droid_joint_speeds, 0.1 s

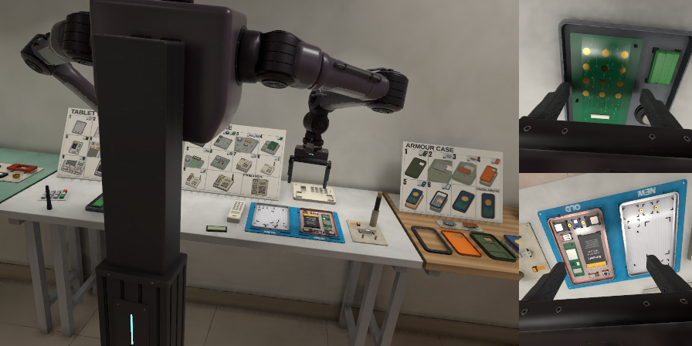R joints 68 64 -86 99 -77 -12 124, 441 -324 953, 0 0 -100, 0 100 0, 110. L joints 72 59 -119 96 -45 -13 129, 377 325 816, 0 0 -100, -10 99 0, 96. Torso joints 859. Base. Camera -749 -330 1400, 93 14 -34, 18 -98 9

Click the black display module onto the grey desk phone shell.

[0.00, 0.00, 0.00, 0.00, 0.00, 0.00, 0.00, 0.00, 0.18, 0.22, 0.09, 0.31, -0.27, -0.04, 0.07, 0.13, 0.000, 0.000, 0.000, 0.00]
